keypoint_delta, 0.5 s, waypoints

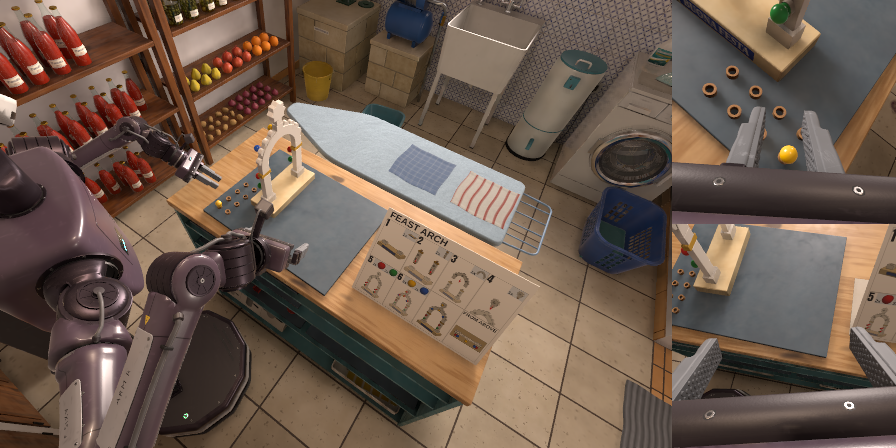R -87 596 381, 22 71 67, 95 0 -32, 110. L -360 848 773, 76 65 -11, 0 -17 -99, 31. Base. Camera 968, 5 81 58, 100 -6 0

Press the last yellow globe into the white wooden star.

R500500500 L494532470468536506478520516 B500500500
